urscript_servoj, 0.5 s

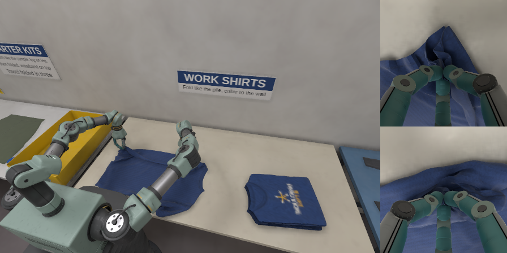R joints 98 29 -117 61 -97 86 -37, 633 -273 73, 1 1 -100, -77 -64 -1, 1, tips 0 -8 149, 8 5 149, -7 4 149. L joints 97 15 -124 50 -87 95 -2, 614 188 62, -17 0 -99, 99 0 -17, 2, tips 0 8 148, 7 -6 149, -8 -6 149. Torso joints 328. Base. Camera -148 -550 1045, 72 22 -66, 25 -97 -4
servoj([1.7099, 0.5085, -2.0487, 1.0571, -1.6934, 1.4979, -0.6500]) # right
rq_move(253) # right
set_thumb([0.000, -0.008, 0.149]) # right
set_index([0.008, 0.005, 0.149]) # right
set_middle([-0.007, 0.004, 0.149]) # right
servoj([1.6903, 0.2661, -2.1631, 0.8680, -1.5211, 1.6538, -0.0322]) # left
rq_move(251) # left
set_thumb([0.000, 0.008, 0.148]) # left
set_index([0.007, -0.006, 0.149]) # left
set_middle([-0.008, -0.006, 0.149]) # left
set_torso([0.328])
set_base([0.000, 0.000, 0.0000])

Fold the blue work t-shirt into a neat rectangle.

servoj([1.8442, 0.5734, -2.0400, 1.2132, -1.7512, 1.3692, -0.2724]) # right
rq_move(219) # right
set_thumb([0.000, 0.013, 0.136]) # right
set_index([-0.018, -0.010, 0.130]) # right
set_middle([0.018, -0.010, 0.129]) # right
servoj([1.7281, 0.2959, -2.1325, 0.9089, -1.5579, 1.5276, 0.0519]) # left
rq_move(223) # left
set_thumb([0.000, -0.013, 0.136]) # left
set_index([-0.016, 0.010, 0.130]) # left
set_middle([0.017, 0.009, 0.131]) # left
set_base([0.000, 0.000, 0.0002])
